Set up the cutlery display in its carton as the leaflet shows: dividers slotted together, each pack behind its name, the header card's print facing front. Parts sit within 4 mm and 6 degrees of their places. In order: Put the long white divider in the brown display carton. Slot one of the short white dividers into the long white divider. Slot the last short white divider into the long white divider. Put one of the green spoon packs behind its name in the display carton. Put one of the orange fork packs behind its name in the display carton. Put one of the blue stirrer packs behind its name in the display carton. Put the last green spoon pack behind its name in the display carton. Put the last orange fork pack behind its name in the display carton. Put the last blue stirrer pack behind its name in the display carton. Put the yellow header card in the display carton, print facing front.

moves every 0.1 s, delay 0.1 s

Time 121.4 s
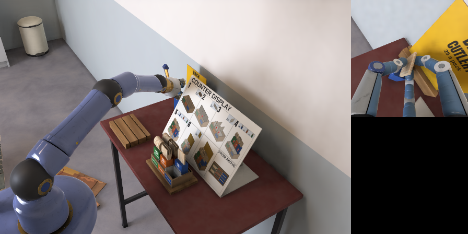C538 R506723592535557574590500457014t500489645i515509647m485508647e447657480

Rt500518492i495495498m506495498
Rt500519490i493491496m508490495
Rt500520488i492486494m509484493
Ri491482492m509480491
Ri491480491
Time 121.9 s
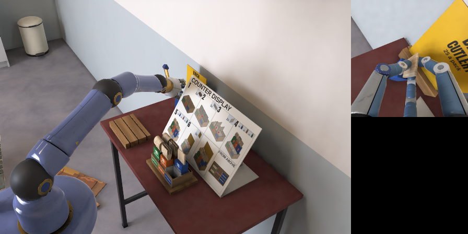C538 R506723592535557574590500457011t500496645i514512648m487513648e447657480

hold
hold
R500496500
R500492500
R500485500
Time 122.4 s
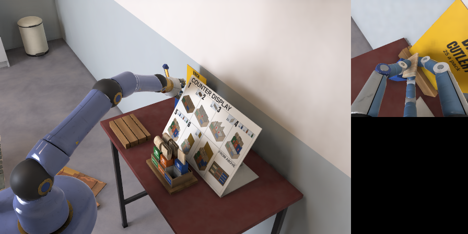C538 R506723592535557574590500457010t500496645i514511648m487512648e447657480

R500480500
R500482500
R500488500
R501493500
hold
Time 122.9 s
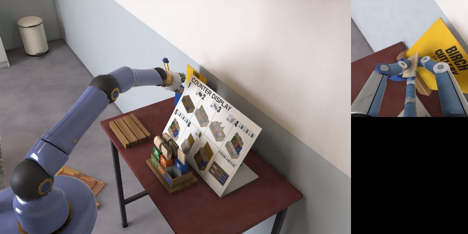C538 R506715592535557574590500457010t500495645i514511648m487512648e445653479

hold
hold
R498498495499500500500
R495495489499499501500
R490490479498497502500
R486487471497495503500
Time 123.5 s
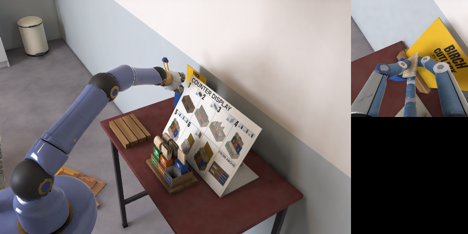C538 R505714590534558574591500458010t500495645i514511648m487512648e445650477

R479485462495493504500
R474485456494491505500
R472486453494490505500
R472489452495489506500
R473490452495488506500
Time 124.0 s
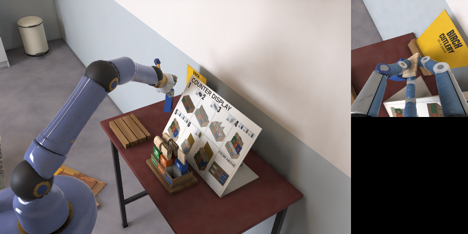C538 R496708573524564573594502467010t500495645i514511648m487512648e449629460

R474491451496487505500
R475491450497487505500
R478492449497487505500
R480492448498487505500e510490449
R482493447499487504500e509494447
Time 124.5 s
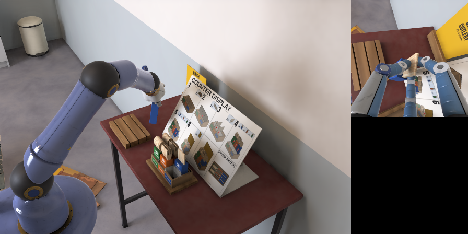C538 R481704547504570571599508487010t500495645i514511648m487512648e454617435

R487493445501487503500e507496447
R490493445502487502500
R495494445503487502500
R499495445503488501500
R504495446504489500500
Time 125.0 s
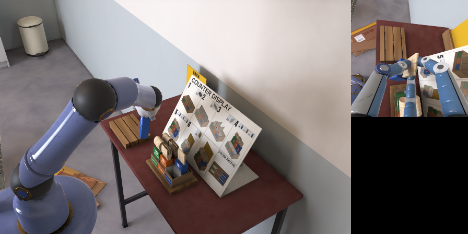C538 R473700519487570571599511508010t500495645i514511648m487512648e456615408

R507495448504489500500
R513496448505490500500
R518498447506491499500
R522499448506492497500
R526502450506492497500
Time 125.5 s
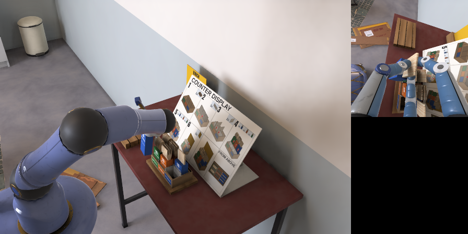C538 R478698489474564573596507528010t500495645i514511648m487512648e454619384

R528506458506493497500e508524471
R530509468505495498500e512526478
R530512481504497498500
R528515493503497498500
R521513501502498498500
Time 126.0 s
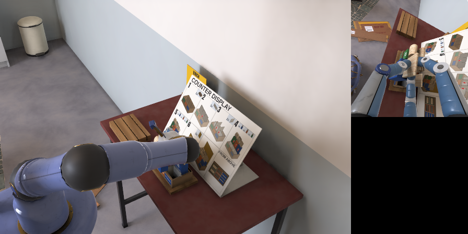C538 R490700470470558575593500537010t500495645i514511648m487512648e458630371

R514509504
R506504503500500499500
hold
hold
hold
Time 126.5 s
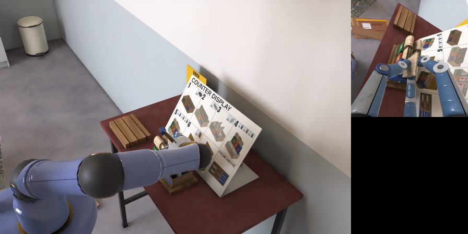C538 R498705471469557576592497540010t500495645i514511648m487512648e463635373

R502501501
R503502503
R503503503500500499500
R503504503499500499500
R502506502
